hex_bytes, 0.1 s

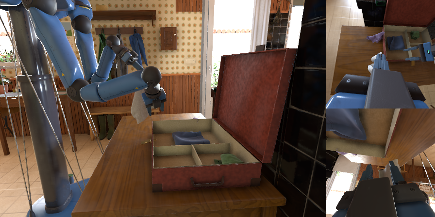R -41 216 829, 2 76 65, -93 25 -26, 50. L -114 41 1024, 71 70 -9, -12 0 -99, 2. Base. Camera 388, -1 24 97, 100 2 0

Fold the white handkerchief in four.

7907E885F81074B882786800800800800800800FFF800800800
